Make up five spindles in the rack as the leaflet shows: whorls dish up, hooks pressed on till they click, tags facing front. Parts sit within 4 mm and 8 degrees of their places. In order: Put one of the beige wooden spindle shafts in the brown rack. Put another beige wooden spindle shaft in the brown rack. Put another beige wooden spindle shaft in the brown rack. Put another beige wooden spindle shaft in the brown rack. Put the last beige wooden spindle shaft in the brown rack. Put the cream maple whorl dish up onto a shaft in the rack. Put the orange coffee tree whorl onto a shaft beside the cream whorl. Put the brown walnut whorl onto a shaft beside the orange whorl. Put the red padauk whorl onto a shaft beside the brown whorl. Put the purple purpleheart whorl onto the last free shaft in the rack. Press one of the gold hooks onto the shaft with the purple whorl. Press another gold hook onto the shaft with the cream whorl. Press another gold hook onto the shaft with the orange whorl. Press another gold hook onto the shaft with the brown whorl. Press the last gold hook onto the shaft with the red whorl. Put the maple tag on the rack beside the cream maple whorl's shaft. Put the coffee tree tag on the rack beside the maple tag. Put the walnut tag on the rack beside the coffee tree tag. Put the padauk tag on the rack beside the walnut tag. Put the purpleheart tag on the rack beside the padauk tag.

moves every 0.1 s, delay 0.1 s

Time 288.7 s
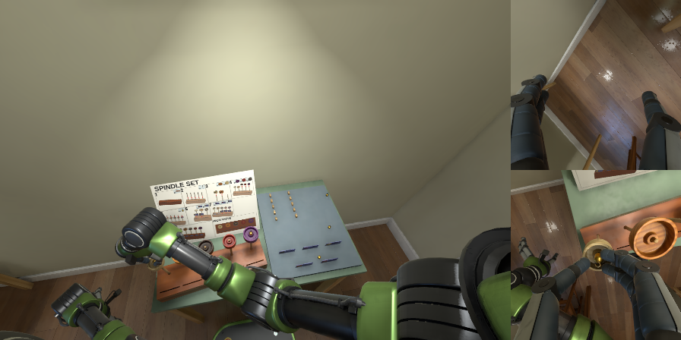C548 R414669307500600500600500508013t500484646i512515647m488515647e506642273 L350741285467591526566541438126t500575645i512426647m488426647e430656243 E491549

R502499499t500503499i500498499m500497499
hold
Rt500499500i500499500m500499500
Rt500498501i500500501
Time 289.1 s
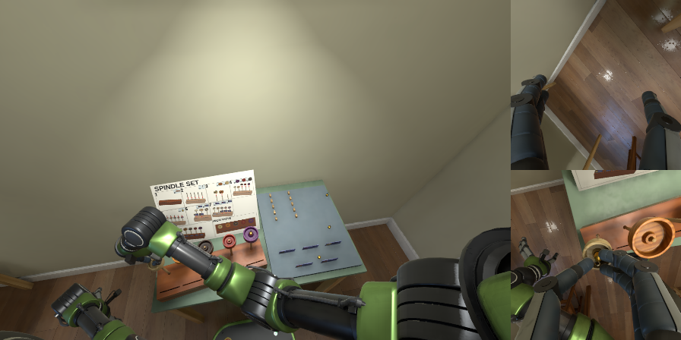C548 R415668307500600500600500508006t500488645i512512646m488512646e506642273 L350741285467591526566541438126t500575645i512426647m488426647e430656243 E491549

R501499499t500493501i500505501m500506501
R501497499t500493500i500507500m500507500
R501495499t500494500i500506500m500506500
R501491499t500497500
R500489499
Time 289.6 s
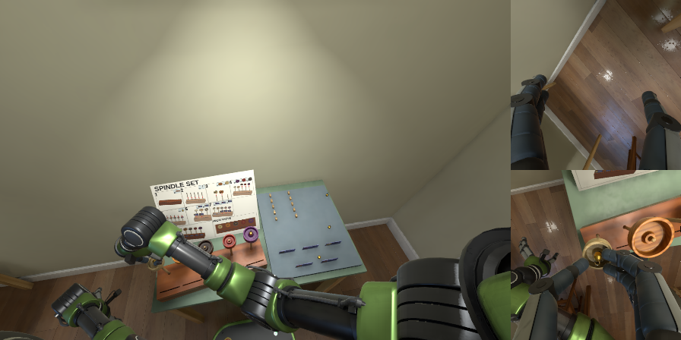C548 R414668307500600500600500508019t500481645i512518646m488518646e506642273 L350741285467591526566541438126t500575645i512426647m488426647e430656243 E491549

R500485499
R501484499
R501482499
R502484499
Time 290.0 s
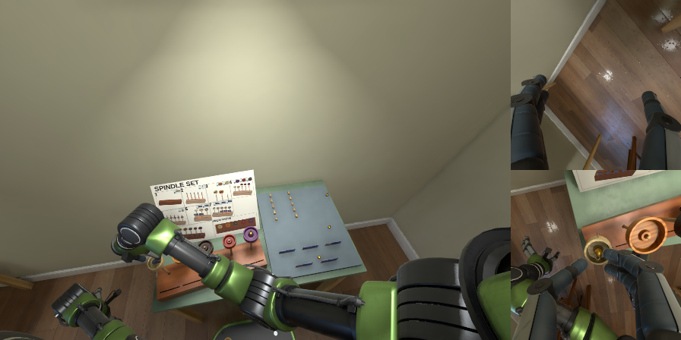C548 R414664307500600500600500508022t500480645i512519647m488519646e504641274 L350741285467591526566541438126t500575645i512426647m488426647e430656243 E491549

R506488501
R513494504500501500500
R524498510500503500500
R534498516500505500500
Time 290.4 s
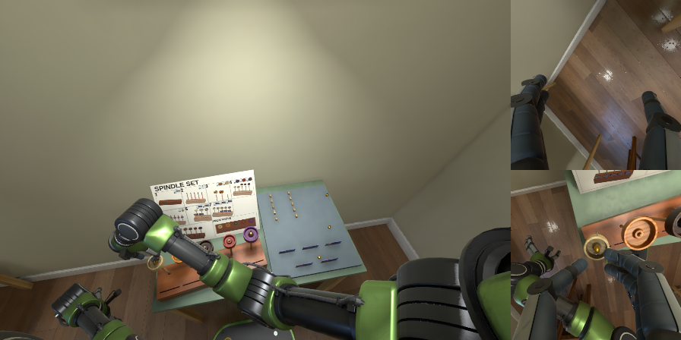C548 R416659307500600500600500508022t500480645i512519647m488519646e504641274 L350741285467591526566541438126t500575645i512426647m488426647e430656243 E491549

R544497522500506500500
R550497525500507500500
R554499527500507499500
R554501528500507499500
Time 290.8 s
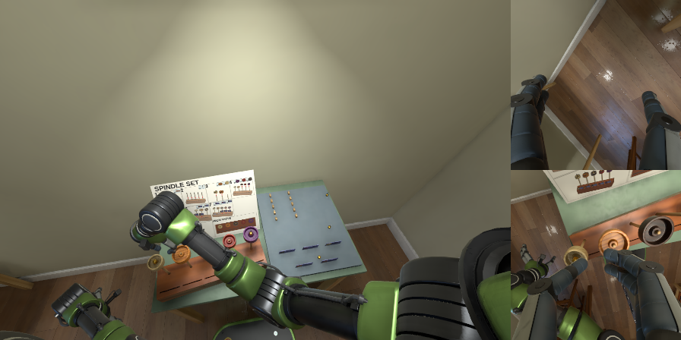C548 R429659314499600500600501501022t500480645i512519647m488519646e512645275 L350741285467591526566541438126t500575645i512426647m488426647e430656243 E491549

R554502528499507499500
R554501529499507499500
R554501529500507499500
R555501528500507499500
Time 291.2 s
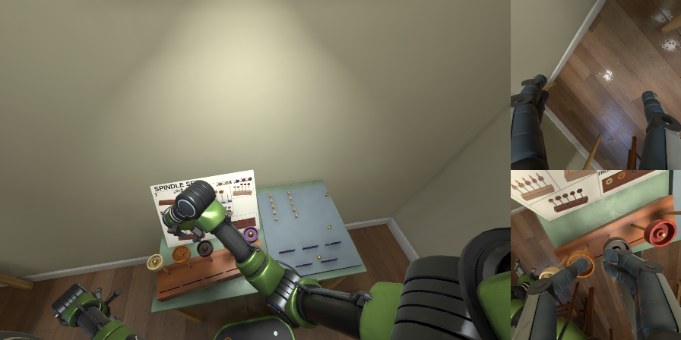C548 R447659324500600499600500492022t500480645i512519647m488519646e522649276 L350741285467591526566541438126t500575645i512426647m488426647e429656243 E491549

R555501527500508499500
R556501526500508499500
R555501527500507499500
R555502526500507499500
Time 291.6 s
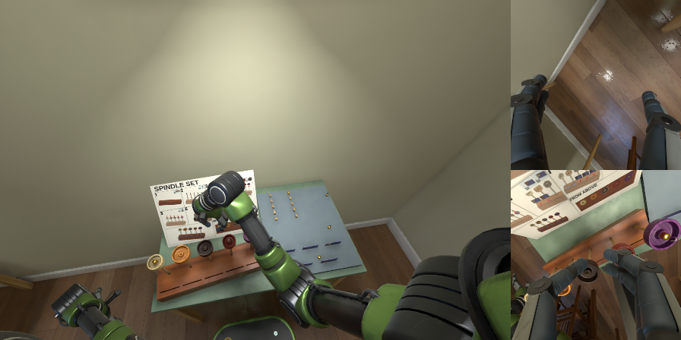C548 R466660333500600499599500484022t500480645i512519647m488519646e530651276 L350741285467591526566541438126t500575645i512426647m488426647e429656243 E491549

R555504525500506499500
R555507522500506499500
R557512518500505499500
R558515515500505500500
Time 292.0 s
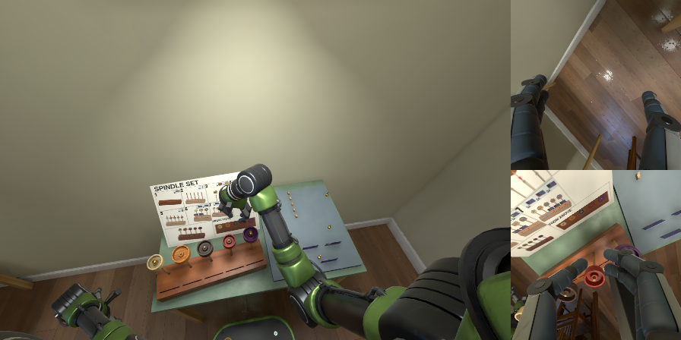C548 R484661342501600499597499476022t500480645i512519647m488519646e537653275 L350741285467591526566541438126t500575645i512426647m488426647e429656243 E491549

R558519511501505500500
R556521508501504500500
R556523507501504499500
R557523508500503499500
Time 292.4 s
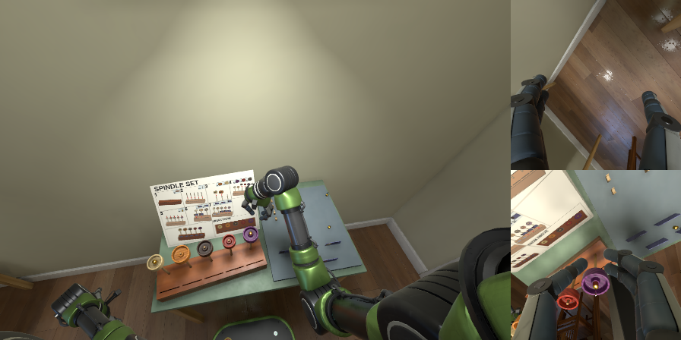C548 R504667346500600499596500471022t500480645i512519647m488519646e545655270 L350741285467591526566541438126t500575645i512426647m488426647e429656243 E491549

R557523508500504500500
R557523508500504500500
R558523506501504500500
R558523506501503499500
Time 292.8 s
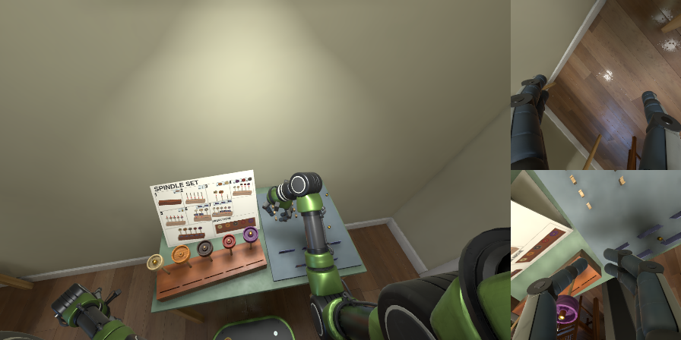C548 R523675349500600499594500466022t500480645i512519647m488519646e549656266 L350741285467591526566541438126t500575645i512426647m488426647e429656243 E491549

R558523507501503499500
R556524508500503499500
R557523508500504500500
R557522507500504500500
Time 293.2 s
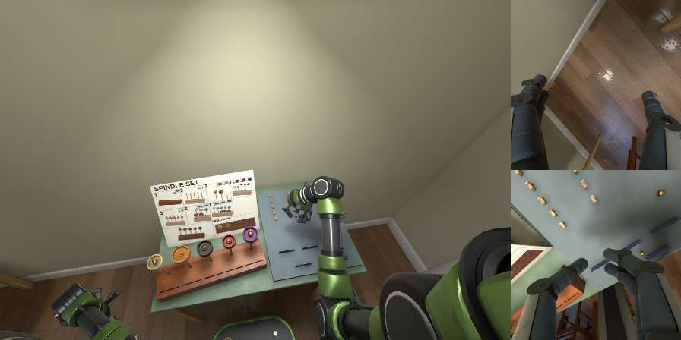C548 R542684351500600500593500463022t500480645i512519647m488519646e552656264 L350741285467591526566541438126t500575645i512426647m488426647e429656243 E491549

R558521506500504500500
R556521506500503499500
R556521506501503499500
R555522506501503499500
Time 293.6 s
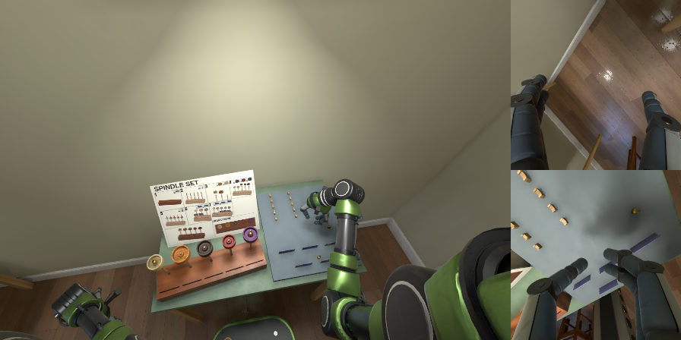C548 R562691354499600499591500459022t500480645i512519647m488519646e555656266 L350741285467591526566541438126t500575645i512426647m488426647e429656243 E491549

R552524506501504500500
R547527506
R534532504500502499500
R520534503500501499500
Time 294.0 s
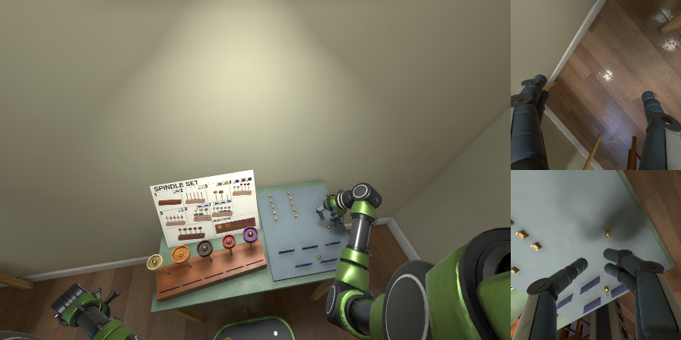C548 R580700356499600500589501455022t500480645i512519647m488519646e560654270 L349741285467591526566541438126t500575645i512426647m488426647e429656243 E491549

R507530501500501499500
R502521501
R500511500
hold
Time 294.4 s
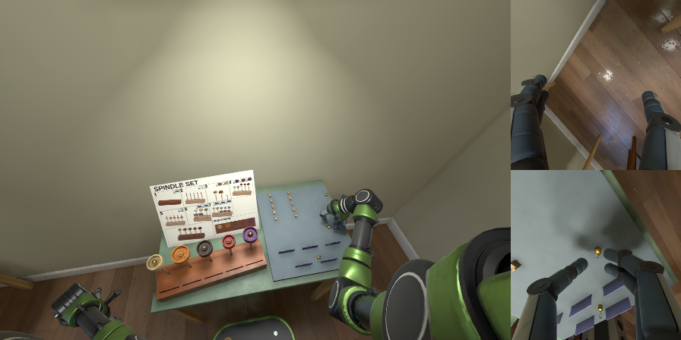C548 R585710357500600500589500454022t500480645i512519647m488519646e561654272 L349741285467591526566542438126t500575645i512426647m488426647e429656243 E491549

R500501499
hold
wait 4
R499499499
hold
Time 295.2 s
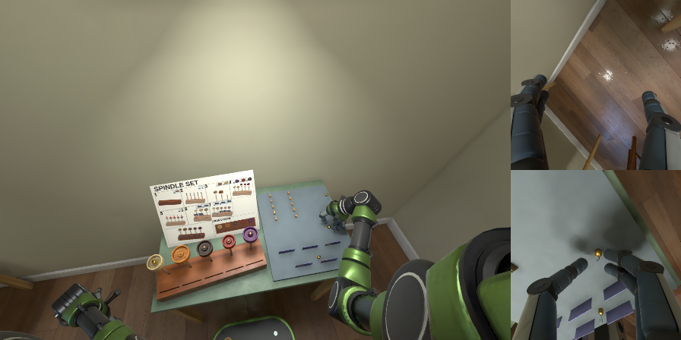C548 R585712357500600500589500454022t500480645i512519647m488519646e561654272 L349741285467591526566541438126t500575645i512426647m488426647e429656243 E491549

hold
hold
R501500500
R502502501
R503504502
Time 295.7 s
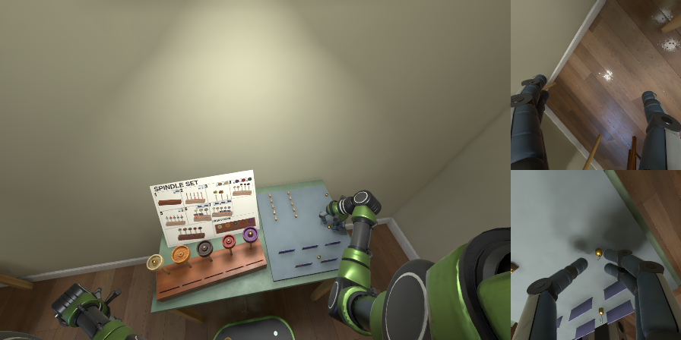C548 R585712357500600500589500454022t500480645i512519647m488519646e561654272 L349741285467591526566541438126t500575645i512426647m488426647e429656243 E491549

R502505502
R501506501
R500506500
R500506500
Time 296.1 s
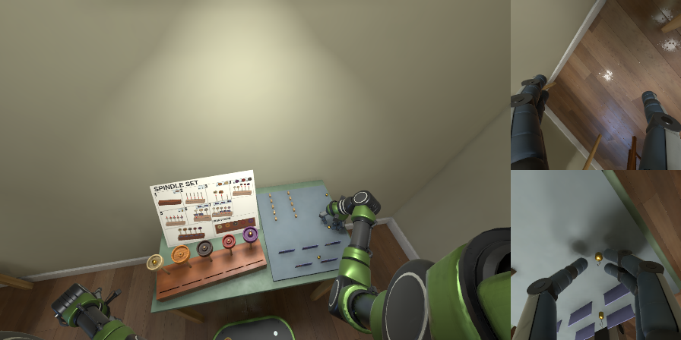C548 R585714358500600500589500454022t500480645i512519647m488519646e562654273 L349741285467591526566541438126t500575645i512426647m488426647e429656243 E491549

R500506500
R500506500
R500505499
hold
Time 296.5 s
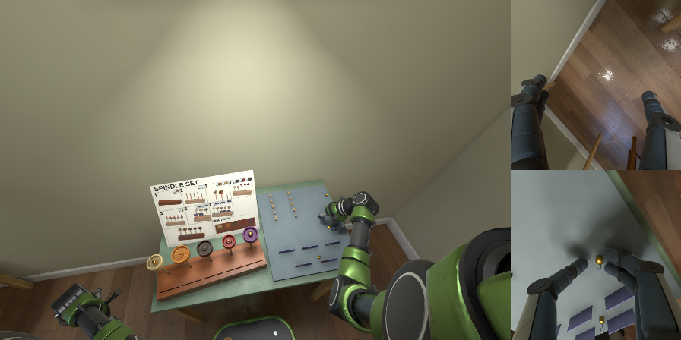C548 R585716358500600500589500454022t500480645i512519647m488519646e562654273 L349741285467591526566541438126t500575645i512426647m488426647e429656243 E491549

R500502499
hold
R500502499
R500502499
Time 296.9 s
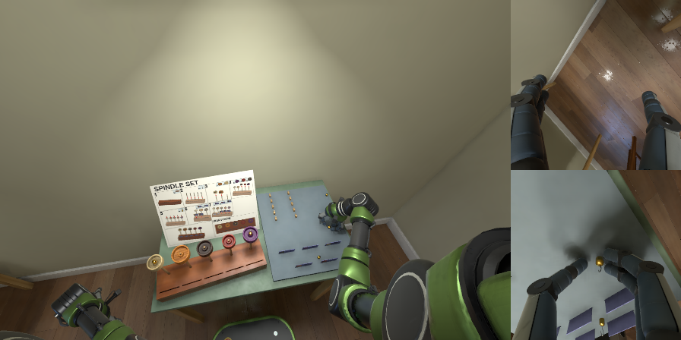C548 R585717358500600500589500454022t500480645i512519647m488519646e562654273 L349741285467591526566541438126t500575645i512426647m488426647e429656243 E491549

R500502499
hold
R500501499
hold
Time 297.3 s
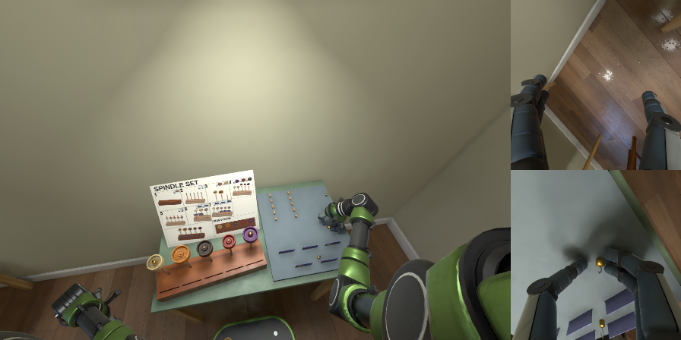C548 R585717358500600500589500454022t500480645i512519647m488519646e562654273 L349741285467591526566541438126t500575645i512426647m488426647e429656243 E491549

R500501499
R500501499
hold
R500499499
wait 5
R501500499t500505500i500495500m500495500
R502500498
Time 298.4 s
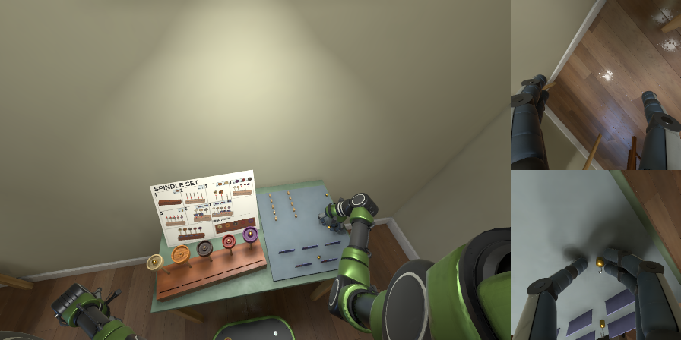C548 R585718358500600500589500454022t500480645i512519647m488519646e562654273 L349741285467591526566542438126t500575645i512426647m488426647e429656243 E491549

Rt500505500i500495500m500495500
Rt500505500i500495500m500495500
Rt500505500i500495500m500495500
Rt500505500i500495500m500495500
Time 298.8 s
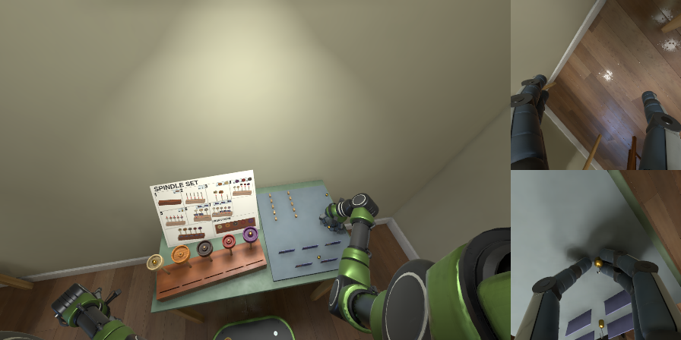C548 R585718358500600500589500454009t500486645i512513647m488513647e562654273 L349741285467591526566541438126t500575645i512426647m488426647e429656243 E491549

Rt500505500i500495500m500495500
Rt500500501i500495500m500499500
Rt500501500i500499500m500498500
Rt500504498i500498499m500496498
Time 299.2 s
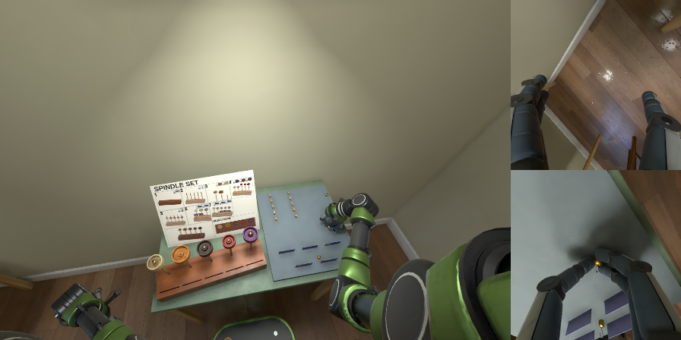C548 R585717358500600500589500454002t500489646i512507647m488510647e562654273 L349741285467591526566541438126t500575645i512426647m488426647e429656243 E491549

Ri500499499
Rt500505498i500498499m500495498
Rt500504499
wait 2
R501499499
R501498499
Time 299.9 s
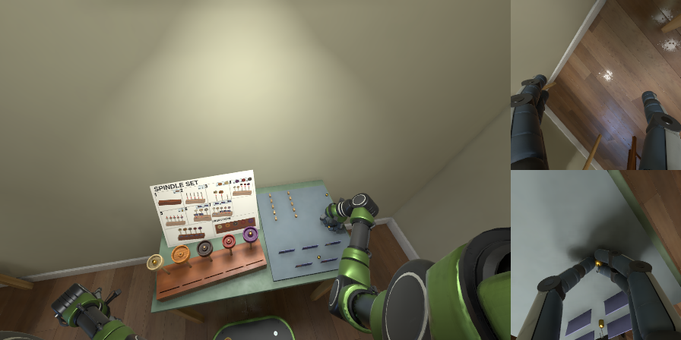C548 R585718358500600500589500454001t500491646i512507646m488510647e562654273 L349741285467591526566541438126t500575645i512426647m488426647e429656243 E491549

R501497499
R501497499
hold
hold
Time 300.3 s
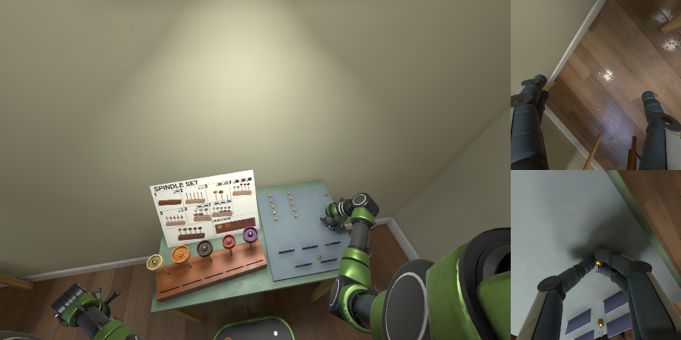C548 R586717358500600500589500454001t500491646i512507646m488510647e562654273 L349741285467591526566541438126t500575645i512426647m488426647e429656243 E491549

R500499499
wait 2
R500496499
R499491499
R499482498
R496475498
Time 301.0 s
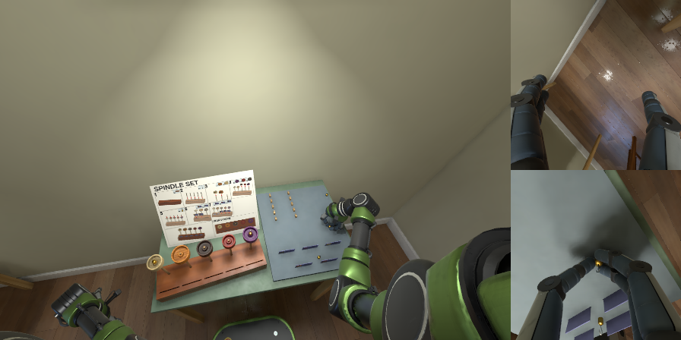C548 R585716358500600500589500454001t500491646i512507646m488510647e562654273 L349741285467591526566541438126t500575645i512426647m488426647e429656243 E491549

R489469497
R479467496500499500500
R468468494500498500500
R461471493
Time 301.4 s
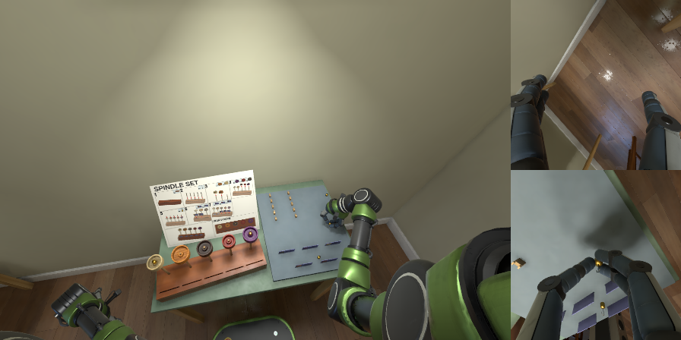C548 R582706357500600500589500454001t500491646i512507646m488510647e560654271 L349741285467591526566542438126t500575645i512426647m488426647e429656243 E491549

R456473490500498501500
R455474490500498501500
R454475489499497501500
R454476490499497501500
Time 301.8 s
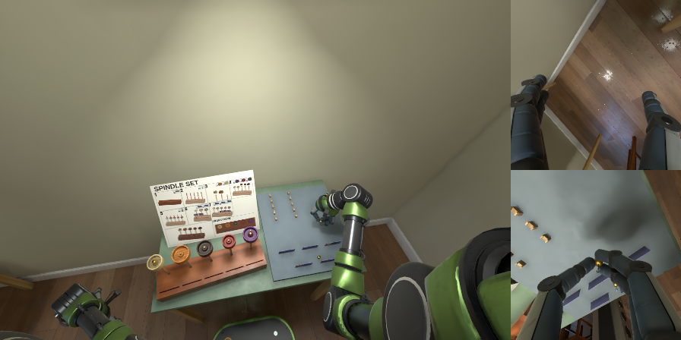C548 R568697355500600500590500456001t500491646i512507646m488509647e556655266 L349741285467591526566541438126t500575645i512426647m488426647e429656243 E491549

R454475490
R454475491500498501500
R454475491500498501500
R454475490500497500500
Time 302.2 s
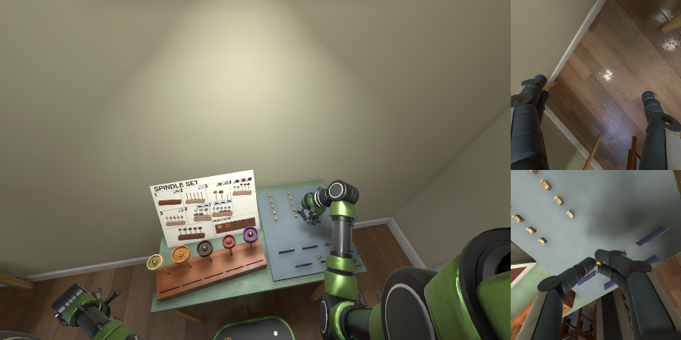C548 R552688352500600500591500459000t500491646i512507646m488509647e553656263 L349741285467591526566541438126t500575645i512426647m488426647e429656243 E491549

R454476489500497500500
R455476488
R455476488500498501500
R455475488500498501500
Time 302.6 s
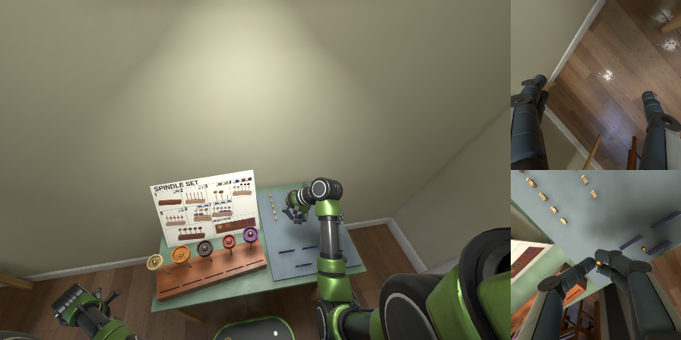C548 R536680349501600500592499462000t500491646i512507646m488509647e551656262 L350741285467591526566541438126t500575645i512426647m488426647e429656243 E491549

R455474489500497501500
R455474490
R455474490499498501500
R454474489499498501500
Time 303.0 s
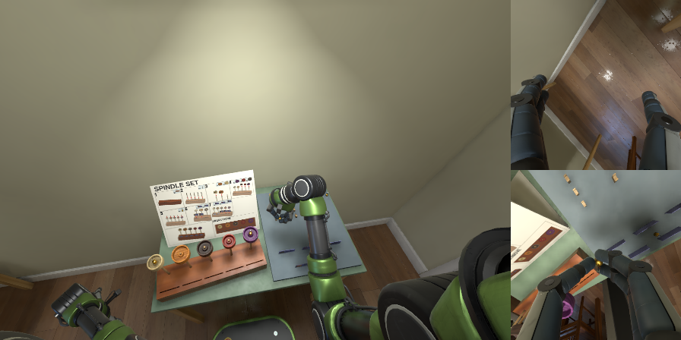C548 R520672345500600500593500464000t500491646i512507646m488509647e549656264 L350741285467591526566541438126t500575645i512426647m488426647e429656243 E491549

R454474489499497501500
R454474489500497501500
R455477489500496501500
R454481487500496501500
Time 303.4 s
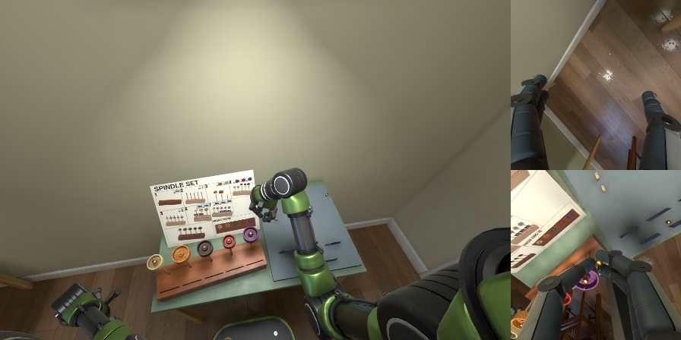C548 R504663342500600499594500467000t500491646i512507646m488509647e545655269 L350741285467591526566541438126t500575645i512426647m488426647e429656243 E491549

R455487485500494500500
R455492482500493500500
R455498478500491500500
R455502476500491501500
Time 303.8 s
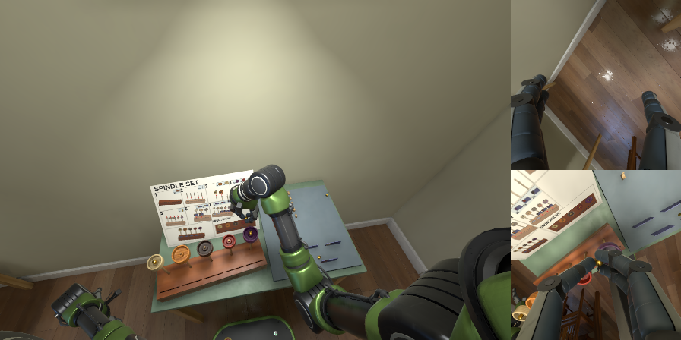C548 R488658338500600499596500473000t500491646i512507646m488509647e539653273 L350741285467591526566541438126t500575645i512426647m488426647e429656243 E491549

R455506474500490501500
R456507474501490501500
R455508473501491500500
R454508474500493501500
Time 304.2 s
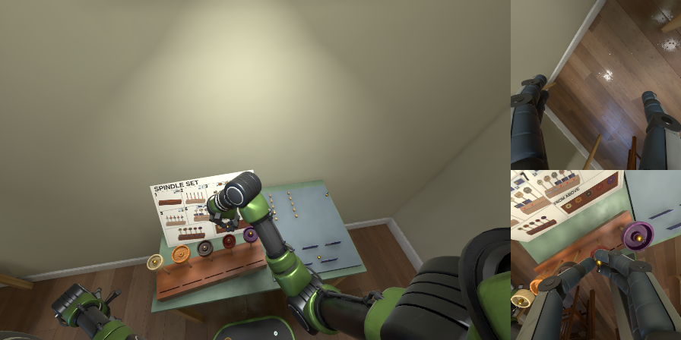C548 R472659330500600499599499484000t500491646i512507646m488509647e534653272 L350741285467591526566541438126t500575645i512426647m488426647e429656243 E491549

R454508474500494501500
R454507474500495501500
R456508475500495501500
R458509476500496501500
